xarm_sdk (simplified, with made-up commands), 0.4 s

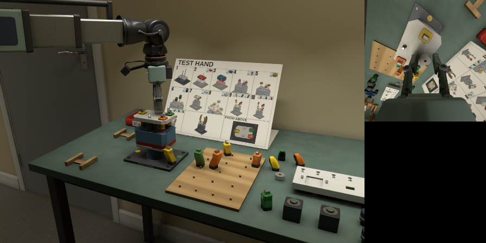R 597 -339 167, 0 0 -100, 80 60 0, 35. Base. Camera -176 -850 456, 82 45 -35, 47 -88 -2
arm.set_servo_cartesian([597.2, -339.4, 166.9, 179.9, -0.1, 126.6])
arm.set_gripper_position(310)
base.move(0.0, 0.0, 0.0)

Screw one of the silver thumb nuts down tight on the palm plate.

arm.set_servo_cartesian([596.5, -339.5, 166.7, 179.9, 0.1, 134.8])
arm.set_gripper_position(0)
base.move(0.0, 0.1, 0.0)
